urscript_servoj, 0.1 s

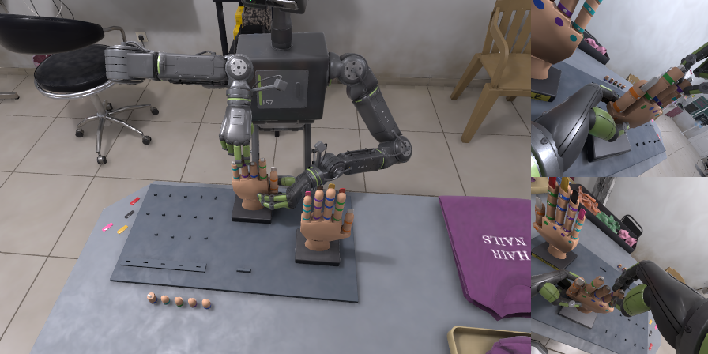R joints 127 37 -95 127 -98 90 -87, 403 -101 234, 8 -2 -100, 99 -8 9, 9, tips 15 34 123, 23 57 124, 6 60 125, -10 41 58, -22 40 53. L joints 27 34 -49 123 37 -26 93, 410 -58 102, -9 -99 -15, -100 9 -1, 22, tips 16 -29 124, 25 -66 125, 6 -66 125, -11 -43 56, -22 -41 51. Torso joints 330. Base. Camera 1028 -11 871, -66 -4 -75, -2 100 -4
servoj([2.2095, 0.6528, -1.6507, 2.2244, -1.7105, 1.5704, -1.5116]) # right
rq_move(230) # right
set_thumb([0.015, 0.034, 0.123]) # right
set_index([0.023, 0.057, 0.124]) # right
set_middle([0.006, 0.060, 0.125]) # right
set_ring([-0.010, 0.041, 0.058]) # right
set_little([-0.022, 0.040, 0.053]) # right
servoj([0.4793, 0.6012, -0.8620, 2.1385, 0.6440, -0.4475, 1.6165]) # left
rq_move(197) # left
set_thumb([0.016, -0.029, 0.124]) # left
set_index([0.025, -0.066, 0.125]) # left
set_middle([0.006, -0.066, 0.125]) # left
set_ring([-0.011, -0.043, 0.056]) # left
set_little([-0.022, -0.041, 0.051]) # left
set_torso([0.330])
set_base([0.000, 0.000, 0.0000])

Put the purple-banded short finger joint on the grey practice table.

servoj([2.2125, 0.6514, -1.6474, 2.2193, -1.7051, 1.5725, -1.5152]) # right
rq_move(255) # right
set_thumb([0.016, 0.052, 0.117]) # right
set_index([0.022, 0.050, 0.122]) # right
set_middle([0.005, 0.048, 0.120]) # right
set_ring([-0.010, 0.041, 0.057]) # right
set_little([-0.021, 0.041, 0.052]) # right
servoj([0.4773, 0.6021, -0.8659, 2.1362, 0.6440, -0.4460, 1.6134]) # left
rq_move(237) # left
set_thumb([0.016, -0.057, 0.113]) # left
set_index([0.022, -0.049, 0.120]) # left
set_middle([0.005, -0.050, 0.119]) # left
set_base([0.000, 0.000, 0.0002])
